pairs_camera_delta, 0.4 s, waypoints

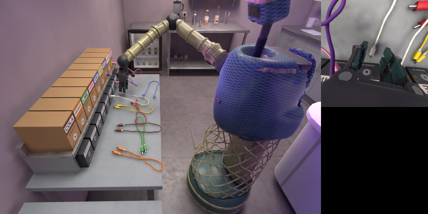R -295 -148 1367, -13 77 62, -17 60 -78, 44. Base. Camera 1637, 1 -79 -61

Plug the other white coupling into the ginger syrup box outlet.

position x=+2 y=+17 z=+14 rotation rx=-0.2 ry=+2.2 rz=+0.2 grip=-19 | base forward=+0 left=+0 turn_left=+0.0
